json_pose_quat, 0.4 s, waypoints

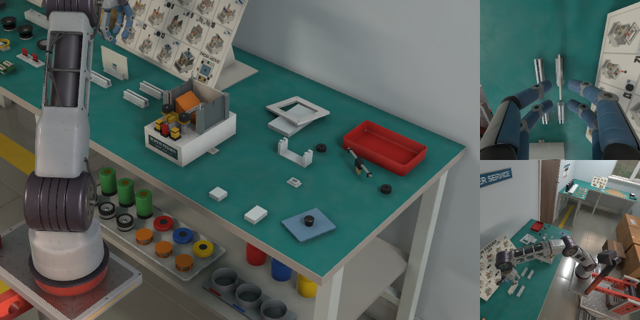R 841 407 130, 0 -1 -100, 100 -2 0, 24, tips 18 -20 147, 18 20 146, -18 20 147, -18 -20 147. Base. Camera -389 -1053 1100, 62 51 -59, 64 -76 2
{"arm": {"position": [0.841, 0.407, 0.130], "rotation": [0.002, 0.713, 0.701, -0.002], "gripper": 0.024, "thumb": [0.018, -0.020, 0.147], "index": [0.018, 0.020, 0.146], "middle": [-0.018, 0.020, 0.147], "ring": [-0.018, -0.020, 0.147]}, "base": [0.000, 0.000, 0.000]}

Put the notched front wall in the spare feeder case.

{"arm": {"position": [0.842, 0.416, 0.098], "rotation": [0.000, 0.714, 0.701, 0.001], "thumb": [0.018, -0.019, 0.147], "middle": [-0.018, 0.020, 0.146], "ring": [-0.018, -0.020, 0.146]}}
